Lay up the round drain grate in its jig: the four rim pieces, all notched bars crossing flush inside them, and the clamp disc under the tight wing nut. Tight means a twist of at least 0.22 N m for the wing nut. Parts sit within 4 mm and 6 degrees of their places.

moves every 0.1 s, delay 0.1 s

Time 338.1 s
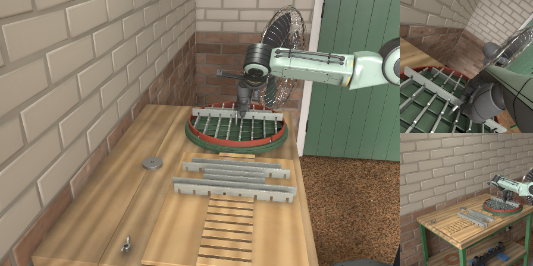C527 R533613523494599516517485597000t520549647i531567649m508567648r486551568e619557464

R500503499
R500502500
R500501500
R500501499
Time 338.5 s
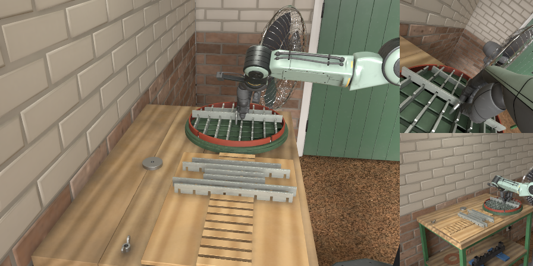C527 R533615523494599516517485597000t520549647i531566649m509567649r486551568e619557464

R500501499
R500502500
R500499500
hold
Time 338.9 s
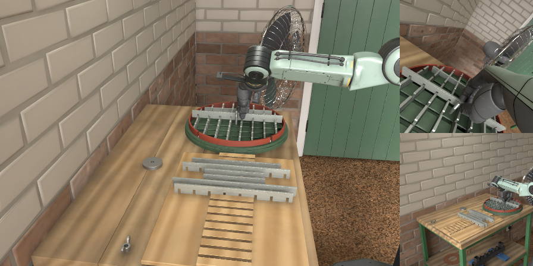C527 R533615523494599516517485597000t520549647i531566649m509567649r486551568e619557464

hold
hold
hold
hold
hold
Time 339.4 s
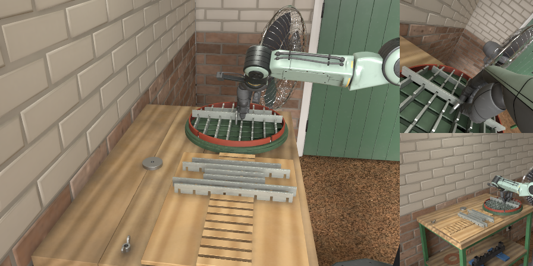C527 R533615523494599516517485597000t520549647i531566649m509567649r486551568e619557464

R500499500501501500500
hold
R500500501500501499500
hold
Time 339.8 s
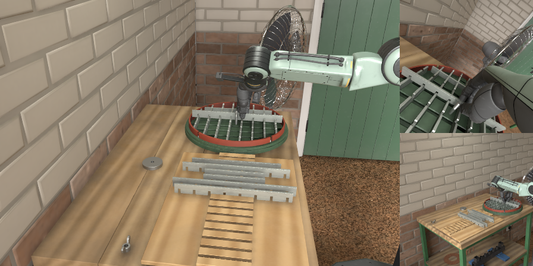C527 R533615523495598517518484597000t520549647i531566649m509567649r486551568e618557464

R500500500500501499500
hold
R500500500500501500500
R500500500500501500500
